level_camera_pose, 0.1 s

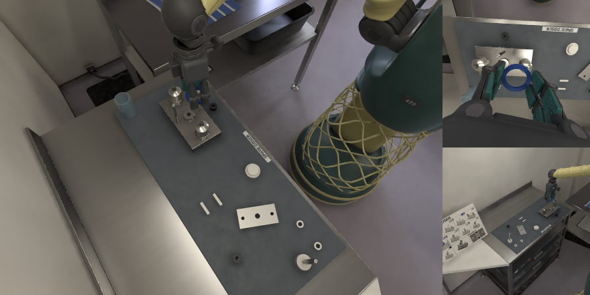R -59 551 418, 0 100 0, 36 -1 -93, 52. Camera 755, 1 90 43, 100 -2 0
R485638354500600500536499407052

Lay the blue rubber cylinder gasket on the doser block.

R480639359500600500550500413049
